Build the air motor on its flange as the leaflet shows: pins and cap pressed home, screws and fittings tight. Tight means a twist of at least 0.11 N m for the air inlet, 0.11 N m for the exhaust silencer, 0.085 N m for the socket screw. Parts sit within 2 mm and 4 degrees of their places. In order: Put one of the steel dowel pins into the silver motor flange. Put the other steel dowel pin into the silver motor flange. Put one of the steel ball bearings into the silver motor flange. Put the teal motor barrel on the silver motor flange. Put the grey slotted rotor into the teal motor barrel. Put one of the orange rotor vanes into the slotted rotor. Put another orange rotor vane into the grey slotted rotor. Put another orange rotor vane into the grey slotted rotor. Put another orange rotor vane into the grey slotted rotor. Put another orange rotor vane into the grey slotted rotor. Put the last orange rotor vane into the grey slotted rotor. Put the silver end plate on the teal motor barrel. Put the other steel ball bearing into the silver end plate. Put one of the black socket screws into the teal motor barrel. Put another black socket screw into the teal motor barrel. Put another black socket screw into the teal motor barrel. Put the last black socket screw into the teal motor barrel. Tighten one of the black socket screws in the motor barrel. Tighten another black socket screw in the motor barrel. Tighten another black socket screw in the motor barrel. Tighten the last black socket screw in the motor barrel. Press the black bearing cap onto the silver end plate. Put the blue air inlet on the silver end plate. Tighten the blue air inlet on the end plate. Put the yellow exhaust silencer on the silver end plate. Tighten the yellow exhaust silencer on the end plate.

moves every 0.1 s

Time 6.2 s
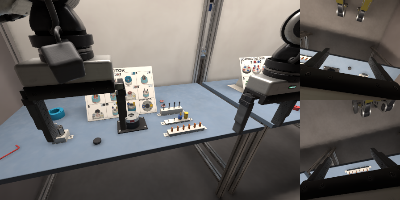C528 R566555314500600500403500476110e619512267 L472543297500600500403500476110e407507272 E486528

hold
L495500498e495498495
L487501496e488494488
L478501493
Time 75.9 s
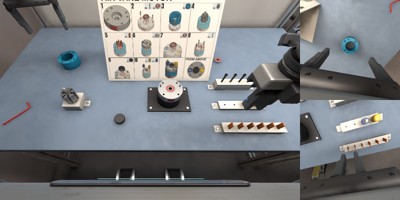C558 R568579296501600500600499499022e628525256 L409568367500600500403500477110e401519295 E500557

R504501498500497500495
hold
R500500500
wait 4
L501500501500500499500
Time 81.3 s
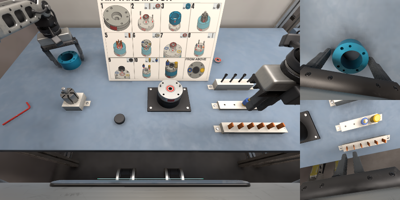C558 R569580295501600500600499501017e628525255 L407606371500600500408500460101e410538300 E500557

L500500500500500500460
L500500500500500500460
L500500500500500500490
L500500500500500500490
L500500500500500500490
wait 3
L500496500
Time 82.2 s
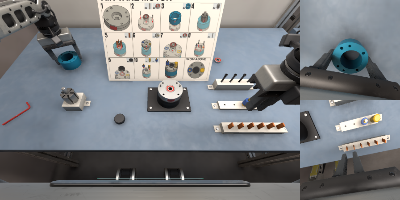C558 R569580295501600500600499501017e628525255 L407606371500600500408500460084e410538300 E500557

L500491500
L500482499
L500474498
L500466498
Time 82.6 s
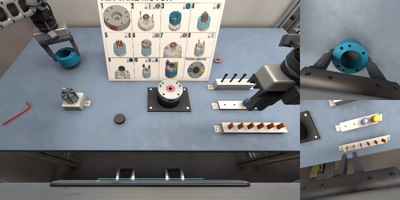C558 R569579295501600500600499501017e628525255 L407600370500600500408500460084e407534299 E500557

L501460497e490477495
L504457494500499500500
L507458489500497500500
L513464481500494500500
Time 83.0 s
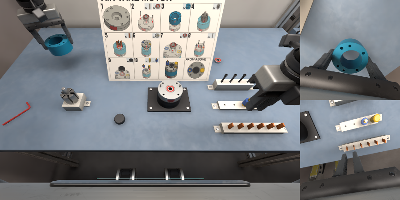C558 R569580295501600500600499501017e628525255 L409582368500600500409500458084e402525296 E500557

L518472473500491500500
L522481467500489500500
L525489465499488499500
L525493462499487499500
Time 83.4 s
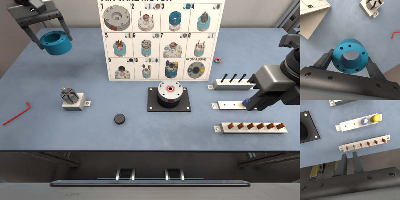C558 R569580295501600500600499501017e628525255 L418574354499600500417500444084e392520287 E500557

L524495461500487499500
L526497463500487500500
L529498466499487500500e494496492
L533499470499487499500
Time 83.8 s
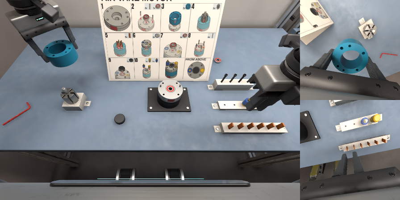C558 R569580296501600500600499501017e628525255 L430572339499600500430500429084e387519281 E500557

L535500473500487499500
L537500477500487500500
L540499481499487500500
L543499487499487499500e518493518
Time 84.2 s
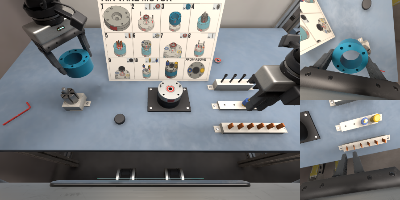C558 R569580295501600500600499501017e628525255 L446573328499600500445500416084e389518284 E500557

L543500491500488499500
L542500495500489500500
L543499497500489500500
L544499497500489500500
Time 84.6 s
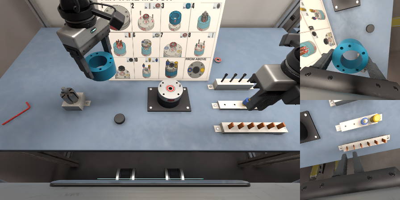C558 R569579295501600500600499501017e628525255 L465573326499600500461499408084e401515294 E500557

L545499496500489499500
L545500495501489499500
L545500495501489500500e537494517
L544500496500490500500
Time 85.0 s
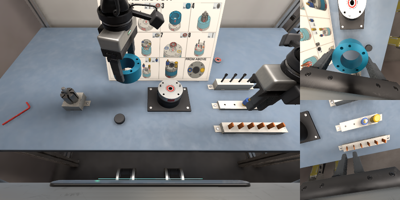C558 R569579295501600500600499501017e628525255 L485573324499600500477500403084e416514302 E500557

L542500496500490500500
L542500496500489499500
L544500498500489499500
L545505497500490500500
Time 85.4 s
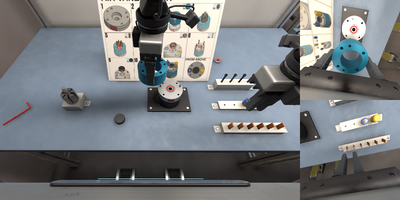C558 R569580295501600500600499501017e628525255 L504574323500600499493499400084e434514307 E500557

L542511495501491500500
L529517497
L515520499500498499500
L505517501
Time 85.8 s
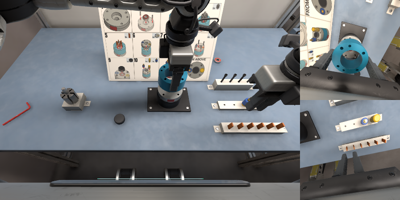C558 R569580296501600500600499501017e628525255 L517581322500600500502500400084e446518309 E500557

L502510501500500500500
hold
hold
L499499500
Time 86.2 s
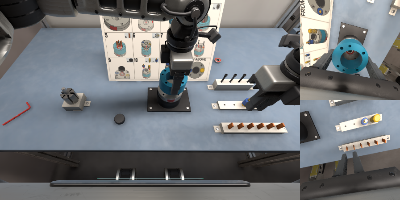C558 R569580295501600500600499501017e628525255 L518584322500600500502500400084e447519309 E500557

hold
hold
hold
L499500500
L499501499
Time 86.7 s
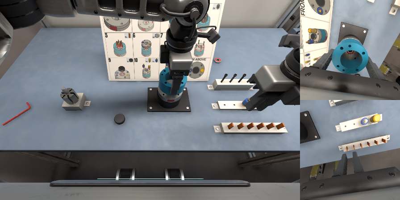C558 R569580295501600500600499501017e628525255 L517584322500600500502500400084e447519309 E500557

L499501499
L499501499
hold
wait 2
L499499500
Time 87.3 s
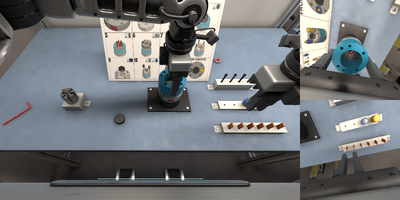C558 R569580295501600500600499501017e628525255 L517585322500600500502500400084e447520309 E500557

L499500500
L500501500
L500502500
hold
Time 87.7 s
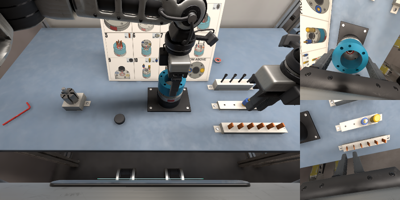C558 R569580295501600500600499501017e628525255 L517586322500600500502500400084e447520309 E500557

L500501500
L499501499
L499501499
L499501499
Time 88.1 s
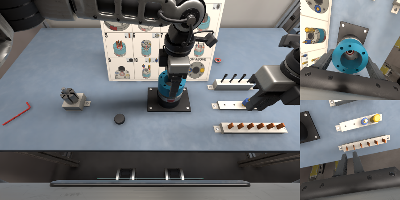C558 R569580295501600500600499501017e628525255 L517587322500600500502500400084e446521309 E500557

L499502500
L499502500
hold
L499501499
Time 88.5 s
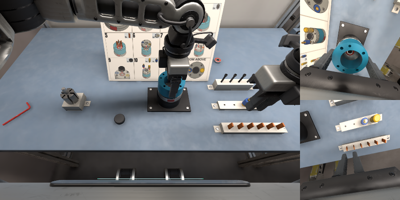C558 R569580295501600500600499501017e628525255 L517588322500600500502500400084e446521309 E500557

L499501499
L499502499
L499502499
L499502500
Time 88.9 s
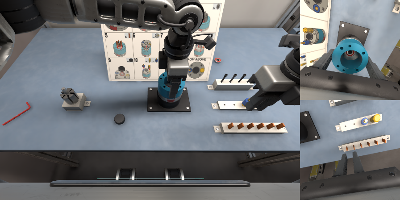C558 R569580295501600500600499501017e628525255 L517589322500600500502500400084e446522309 E500557

L499502499
L499502499
L499502499
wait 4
L500499500500500500500
hold
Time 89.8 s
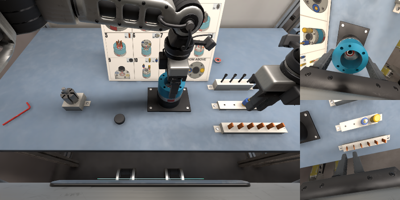C558 R569580295501600500600499501017e628525255 L517589322500600500502500400084e447522309 E500557

hold
hold
L500500500500500500519
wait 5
L500499500
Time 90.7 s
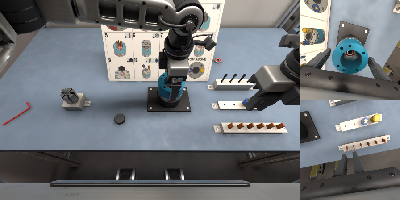C558 R569580295501600500600499501017e628525255 L517589322500600500502500400103e447522309 E500557

L499497500
L499492500
L499483500
L496475499500500500497
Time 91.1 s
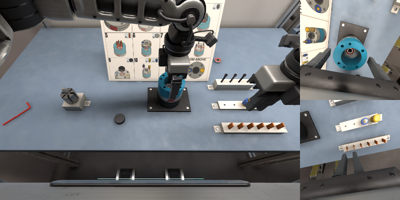C558 R569580295501600500600499501017e628525255 L516585322500600500502500400103e446520309 E500557

L488470499500500500507
L478473499500500500492
L466484498
L459494498500500501486
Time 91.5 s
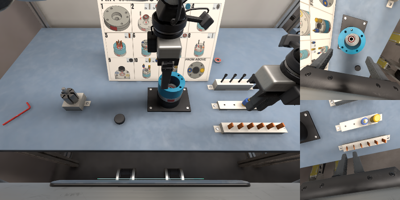C558 R569580295501600500600499501017e628525255 L507574321500600501502501400092e436514308 E500557

L455499498
L455500498499500500492
L456498498
L457498497500501500492
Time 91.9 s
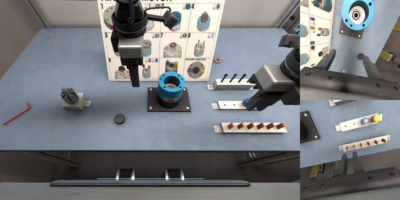C558 R569580295501600500600499501017e628525255 L487574320500600500502500400077e417514303 E500557

L456500496500501501500
L455501496499500501492
L455501498e463501476
L455500499500500500492
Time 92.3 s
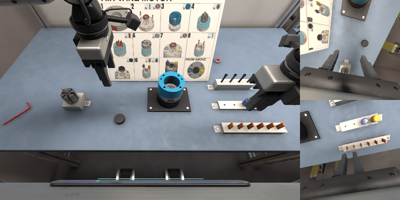C558 R569580296501600500600499501017e628525255 L468574318500600500501500400061e400515293 E500557

L456500499
L456501498500500501492
L455501497
L455503496500501500491
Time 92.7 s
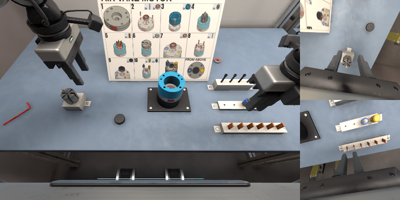C558 R569580295501600500600499501017e628525255 L448574317500600500501500400045e386518280 E500557

L456508497
L462513499499500501494
L473517499
L483518499
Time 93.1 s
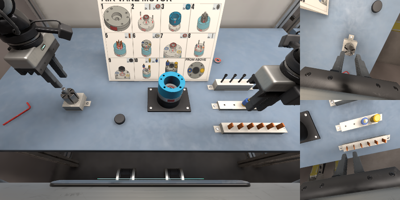C558 R569580296501600500600499501017e628525255 L432579316500600500501500400030e378523268 E500557

L490513500
L494508501
hold
L500501500501500500503
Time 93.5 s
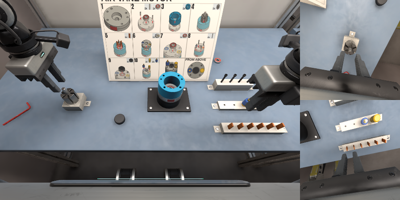C558 R569580295501600500600499501017e628525255 L429584316500600499501500400030e377524266 E500557

hold
L500499500500500500495
hold
L500500500
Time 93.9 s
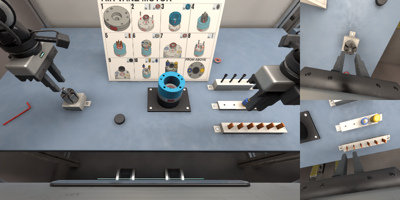C558 R569580295501600500600499501017e628525255 L429583316500600500501500400028e377524266 E500557

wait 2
L501502500
L501505500500500500503e501497501
L501510500
L501513501500500500494
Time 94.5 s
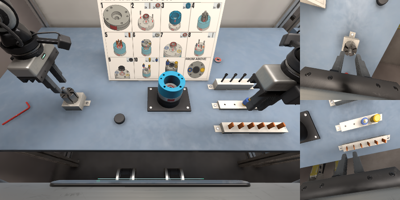C558 R569579295501600500600499501017e628525255 L429585316500600500501500400031e377523266 E500557

L501515500
L501514500
L500510500
L500506501
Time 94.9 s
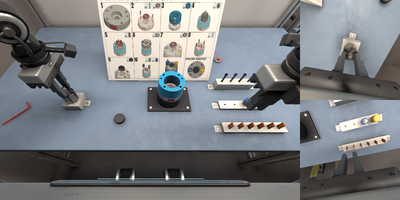C558 R569579296501600500600499501017e628525255 L430591316499600500501500400025e378525267 E500557

hold
L500501500
hold
hold
L500500499500500500491
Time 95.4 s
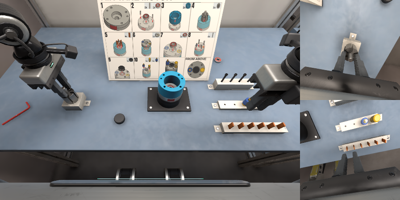C558 R569579295501600500600499501017e628525255 L430592316500600500501500400025e378525268 E500557

L500501499500500500475
hold
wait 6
L500498500
L500495500
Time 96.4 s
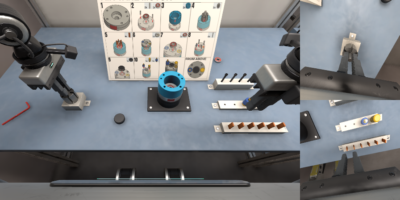C558 R569579296501600500600499501017e628525255 L430591316499600500501500400011e378525267 E500557

L500489500
L500483499
L501476499
L501471500
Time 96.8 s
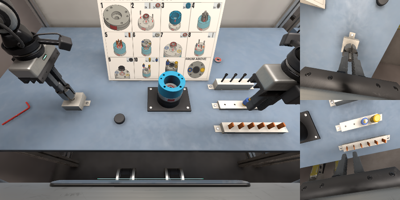C558 R569579295501600500600499501017e628525255 L430583316500600500501500400011e377523266 E500557

L502467500
L504464500
L509463501500499500500
L515465502
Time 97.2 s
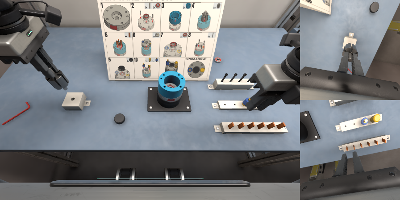C558 R569579295501600500600499501017e628525255 L433568316500600500502500400011e378519268 E500557

L523471502e511484517
L530479502
L534487502
L536493502
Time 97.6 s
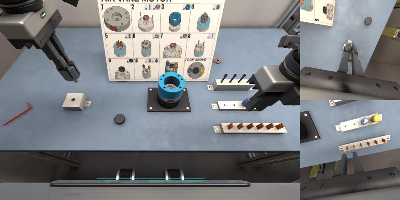C558 R569580296501600500600499501017e628525255 L446561317499600500502500400011e385514277 E500557

L538495503e523489525
L540497503
L540497503
L539497501
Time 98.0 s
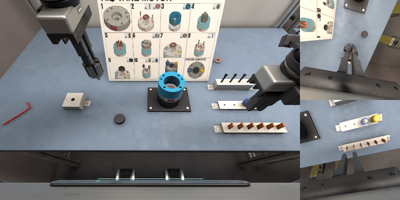C558 R569580295501600500600499501017e628525255 L463560318499600500502500400011e396510288 E500557

L538497500500500499500
L537498501e529491518
L537497502
L538496502
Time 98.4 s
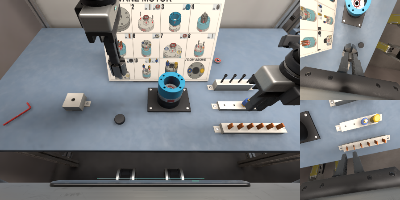C558 R569580295501600500600499501017e628525255 L480559319500600499502499400011e409507297 E500557

L540497502
L540498501
L539498500
L539497500
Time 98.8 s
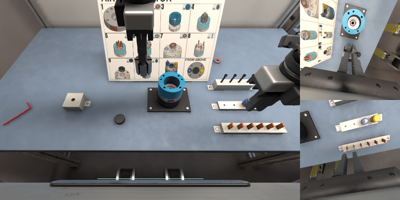C558 R569580295501600500600499501017e628525255 L497559320500600499502499400011e425506303 E500557

L539497502
L538498503
L534499503
L529500502
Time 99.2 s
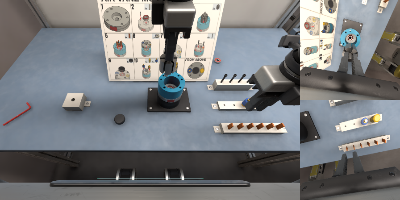C558 R569580295501600500600499501017e628525255 L513559321500600499502499400011e441505306 E500557

L519504502
L510508501
L504508501
L502505500
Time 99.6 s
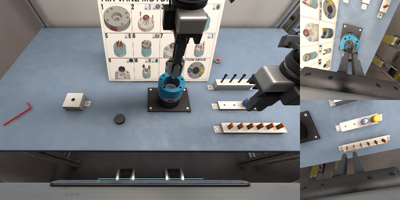C558 R569580295501600500600499501017e628525255 L517562322500600500502500400011e447507307 E500557

L501502499
hold
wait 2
L499500500
L499502499
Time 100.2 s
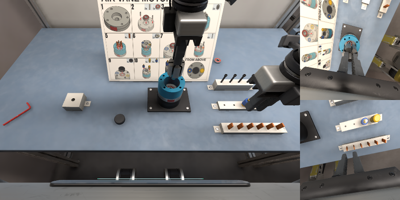C558 R569580295501600500600499501017e628525255 L518563321500600500502500400011e447508307 E500557

L499504499500501500500
L499504500
L499504501
L499504501
